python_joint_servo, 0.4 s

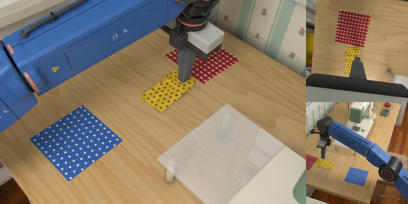R joints 101 50 28 6 98 -11, 122 -1015 48, 8 -9 -99, -100 -2 -8, 0. Camera -257 -545 615, 48 -47 -74, -68 -73 2
arm.servo_j([1.755, 0.864, 0.494, 0.101, 1.703, -0.185])
arm.gripper.move(0.000)

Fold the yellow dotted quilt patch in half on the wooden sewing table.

arm.servo_j([1.746, 0.835, 0.620, 0.101, 1.616, -0.186])
